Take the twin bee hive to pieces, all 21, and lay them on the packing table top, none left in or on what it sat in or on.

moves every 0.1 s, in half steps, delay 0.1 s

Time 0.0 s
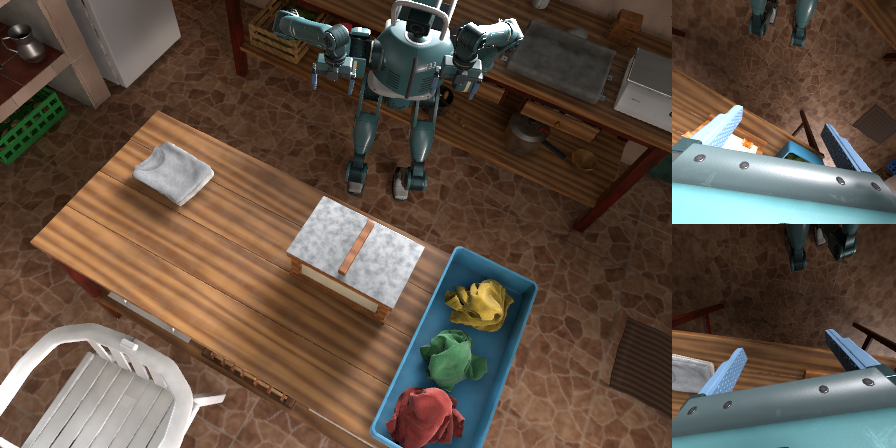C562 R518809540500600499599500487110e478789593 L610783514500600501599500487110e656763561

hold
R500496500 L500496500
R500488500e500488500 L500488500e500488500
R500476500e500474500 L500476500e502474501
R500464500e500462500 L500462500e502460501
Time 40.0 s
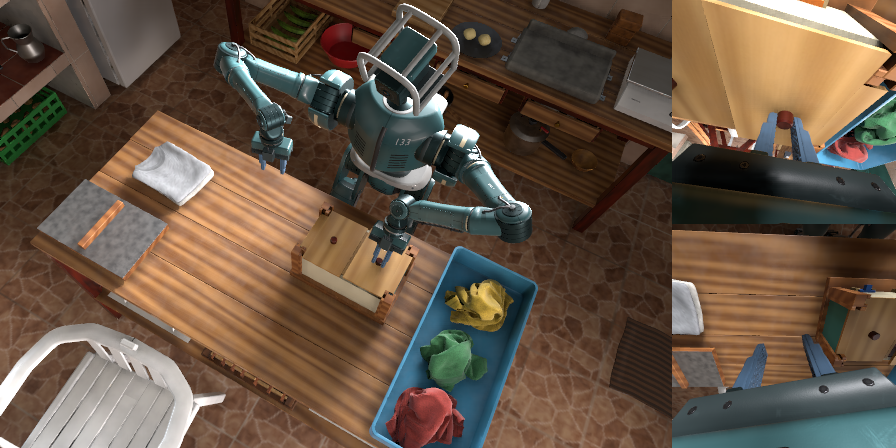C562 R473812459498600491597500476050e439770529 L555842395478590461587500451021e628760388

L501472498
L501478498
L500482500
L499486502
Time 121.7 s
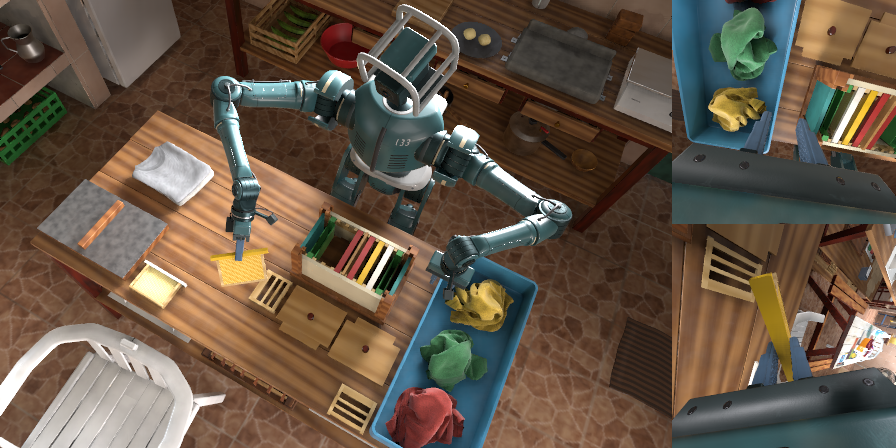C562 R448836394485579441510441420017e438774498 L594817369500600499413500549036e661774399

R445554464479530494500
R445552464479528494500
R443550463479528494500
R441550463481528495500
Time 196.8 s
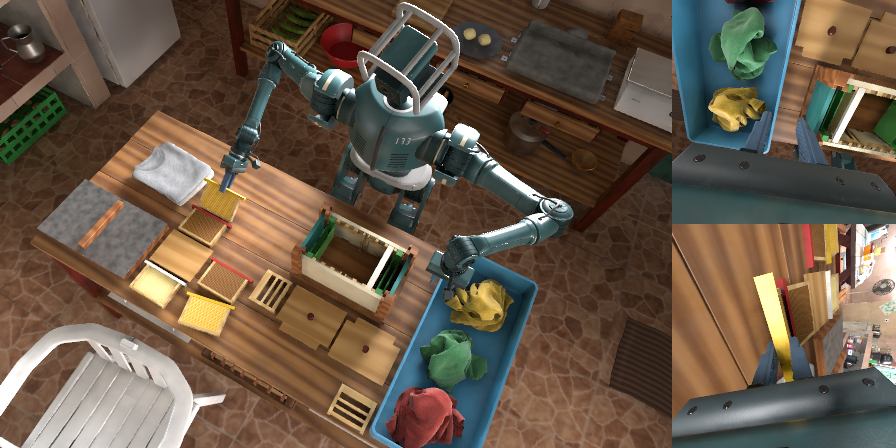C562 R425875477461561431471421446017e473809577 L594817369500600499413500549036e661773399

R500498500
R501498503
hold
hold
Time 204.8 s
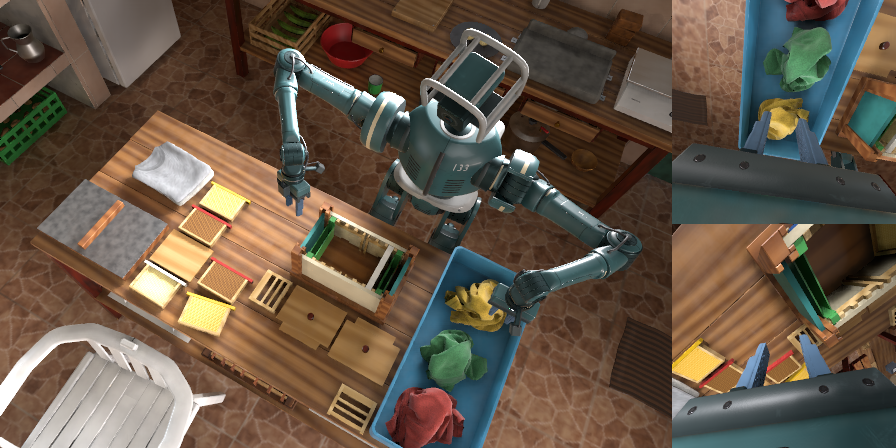C562 R491832435501597475560480423043e484770524 L632817347500600499413500550036e700773377

R566500463506488500500
R576500458506486500495
R582502454506486502500
R582504452507486503500
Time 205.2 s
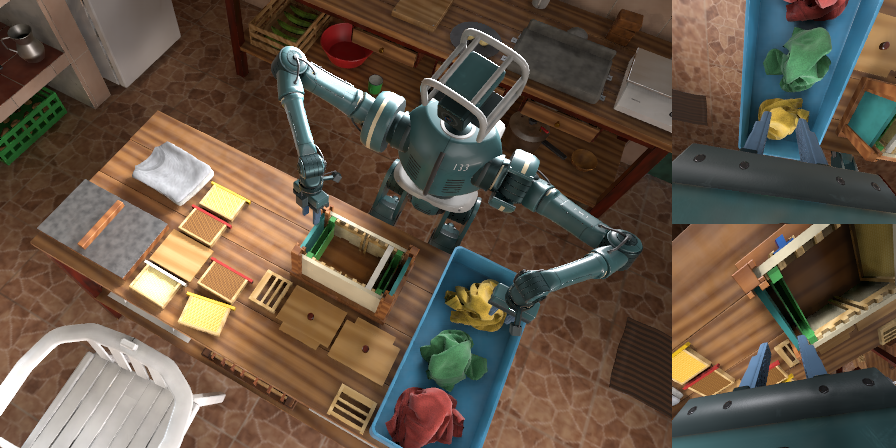C562 R505832427501598481567485427038e485753508 L632817347500600499413500550036e700772377

R583504450508484501500
R586502449508484501495e517482395
R587500452508484501500e506510400
R584500453506486500500e503526403
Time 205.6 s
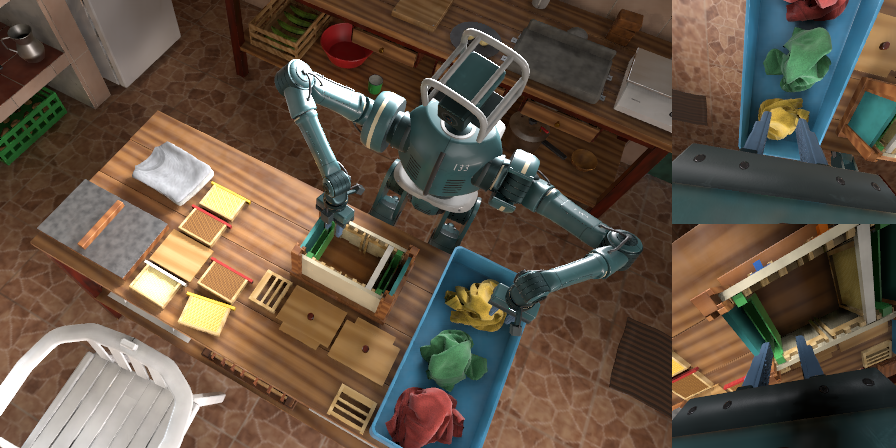C562 R522833417501599487575491434033e489744485 L632817347500600499413500550036e700772377

R580500453506486502500e510528405
R575500454506486502495e511540410
R567502459506488500500e493576418
R547500471504492500500e481596437
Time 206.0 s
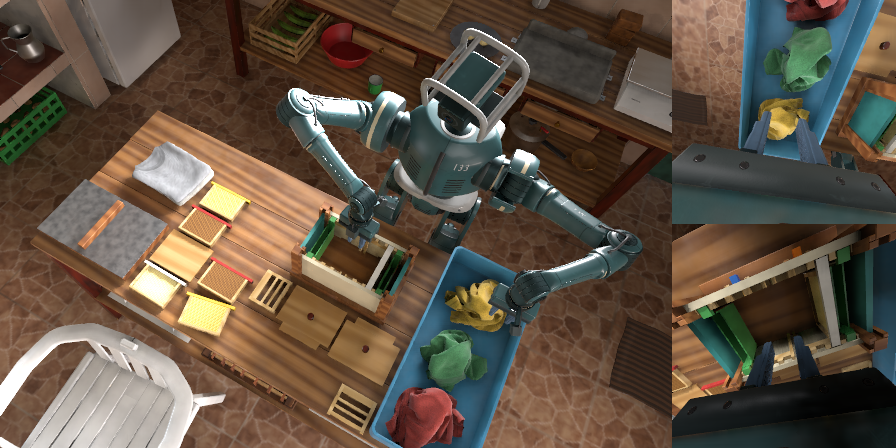C562 R539833407501600493581495442028e491750465 L632817347500600499413500550036e700772377

R521500484e484570468
R506500496
hold
hold
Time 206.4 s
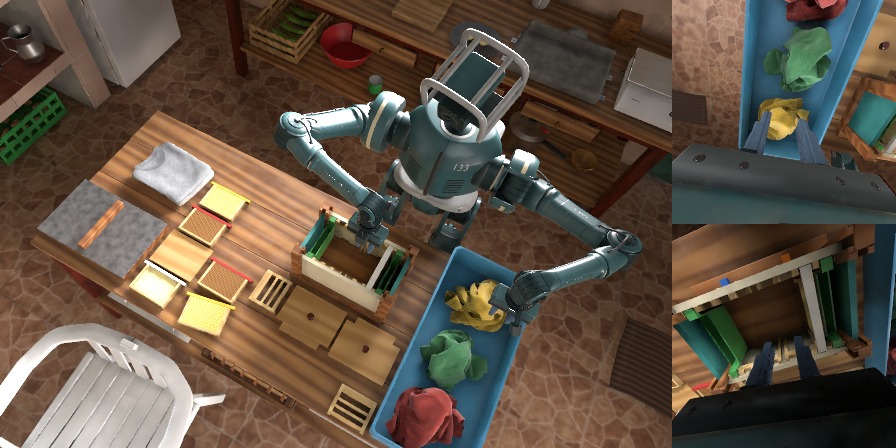C562 R543833404501600494583496444028e488763456 L632817347500600499413500550036e700772377

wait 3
R498500499
R496500500
R489498500499500502500
R482496502500502504500
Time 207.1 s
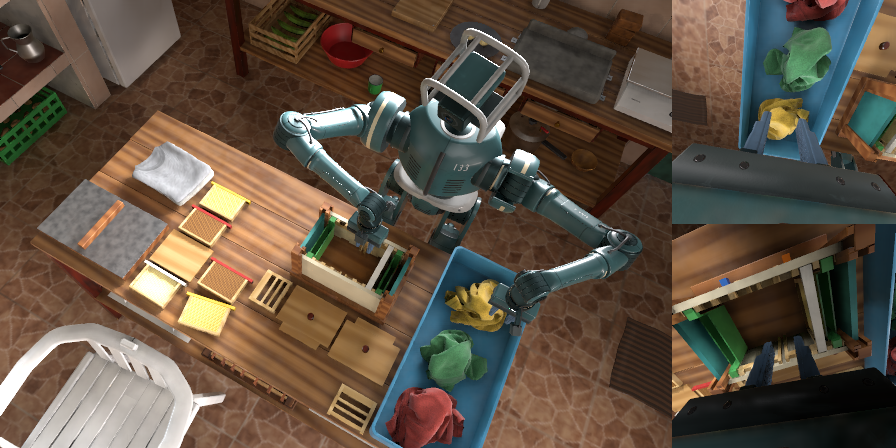C562 R543833404501600494583496444028e488763457 L632817347500600499413500550036e700772377

R472494500500506506500e499486513
R463492501499508508500
R455490504498508510500e497478525
R448488506498508510500
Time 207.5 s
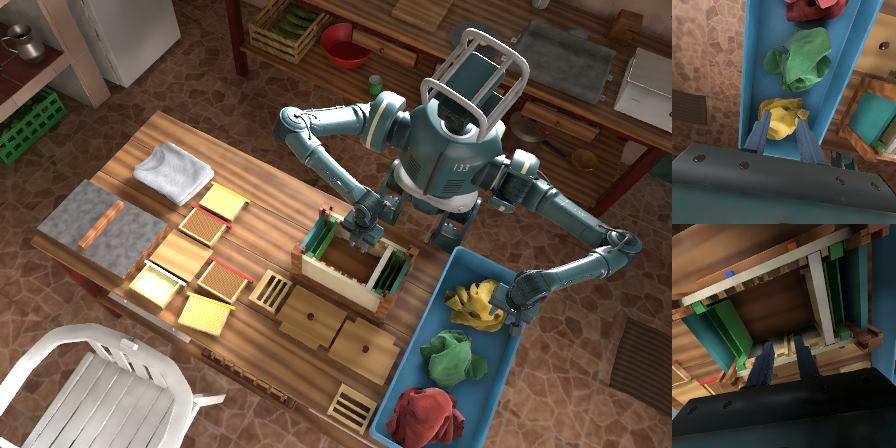C562 R538832405497600494581499441028e487761459 L632817347500600499413500550036e700773377

R443484508498510510500e498472533
R436482512499514513500
R430478514499516515500e501468543
R425476518499516515500e500470549
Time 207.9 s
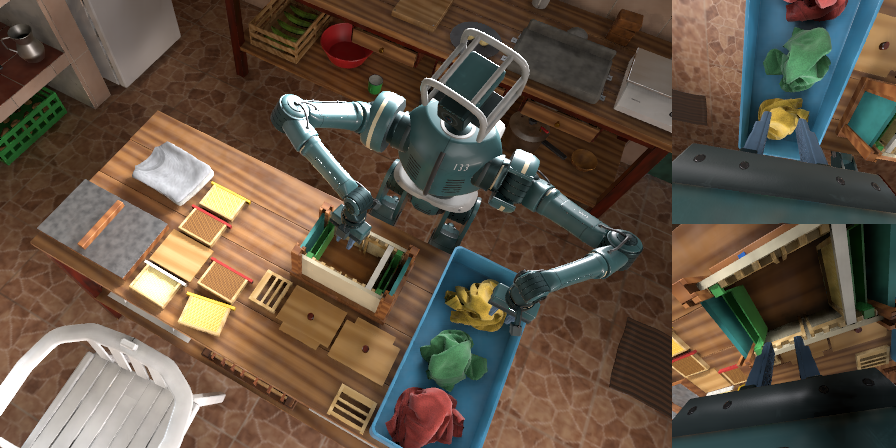C562 R526829406489599493576504435028e486756467 L632817347500600499413500550036e700772377

R420472523498518512500e500470556
R416470528498520512500e499472559
R416470534498520512500e500476562
R419470539498522510500e502480567
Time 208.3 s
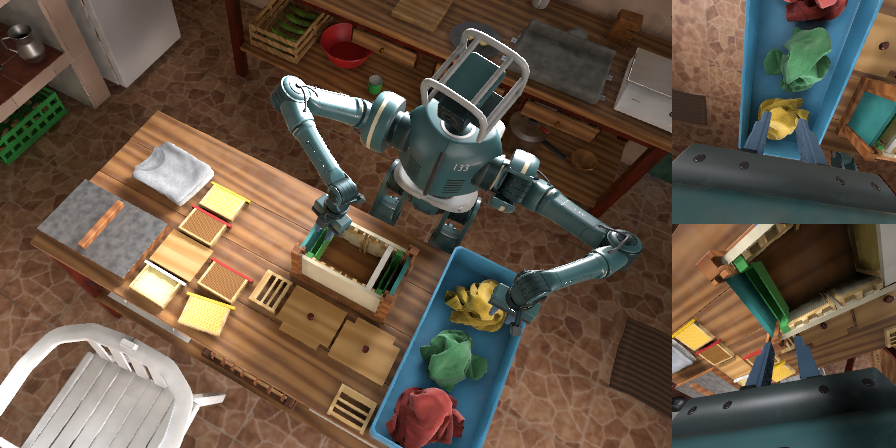C562 R509823411479598494566510426028e486750478 L632817347500600499413500550036e700772377

R420468547497524507500e503484572
R422468552495524507500e504490574
R425472555496524505500e503496576
R432478560495524502500e505502577
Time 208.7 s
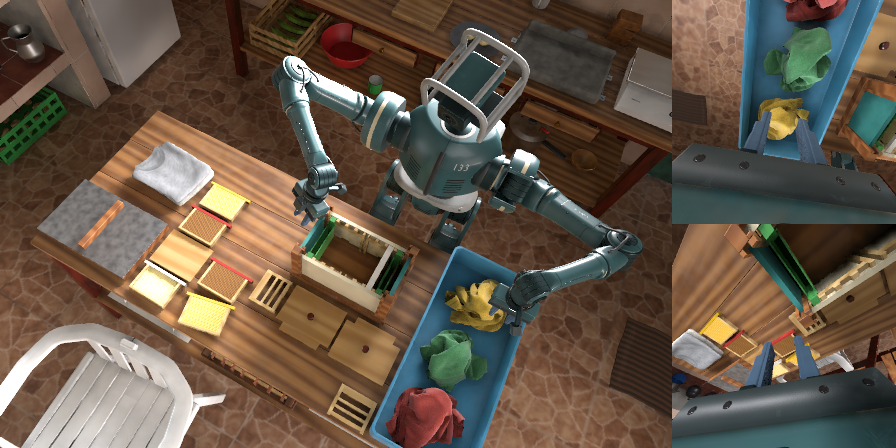C562 R493817421473596495553511416028e487747493 L632817347500600499413500550036e700772377

R438482562496522499500e505508577
R446488563495522496500e506518575
R453496561494520493500e504526572
R463502559493518491500e503532570
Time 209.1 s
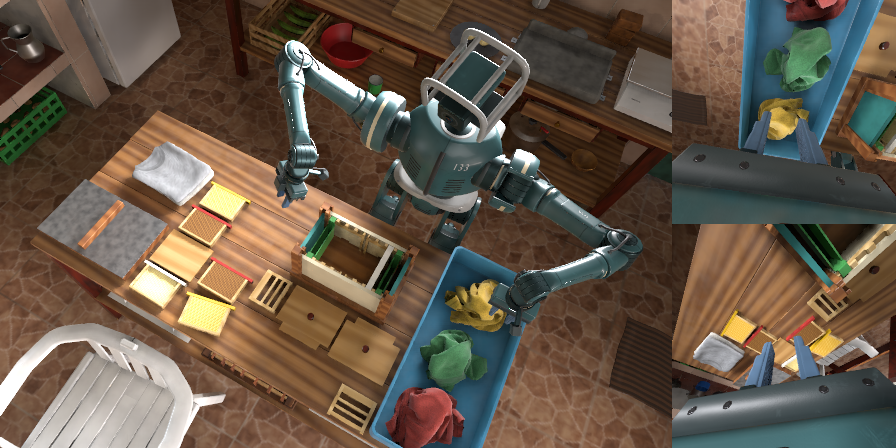C562 R480813434473596496538507408028e488749509 L632817347500600500413500550036e700772377

R471510553494516489500e502538563
R480516546492514486500e502546556
R490522537493510485500
R497528529491506484500e497556542
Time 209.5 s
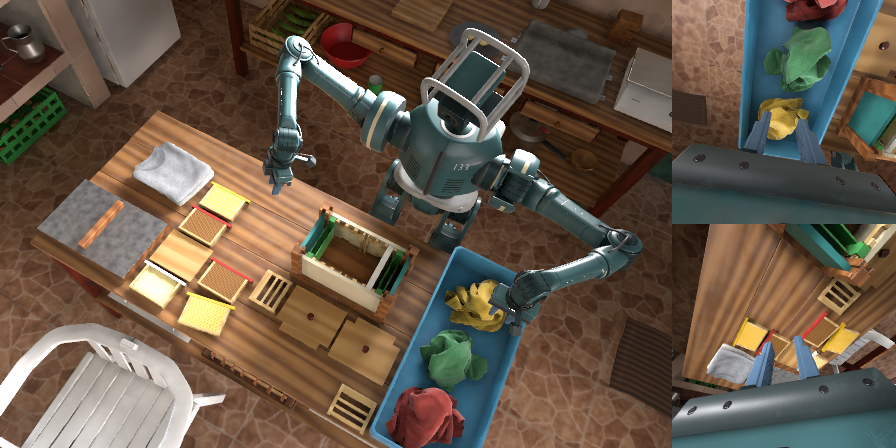C562 R473815445481598493528499404028e488758523 L632817347500600500413500550036e700772377

R505532519492504482500e494558532
R514532508492500482500e492560521
R522534498493494480500e489564511
R528532489492490482500e489562502
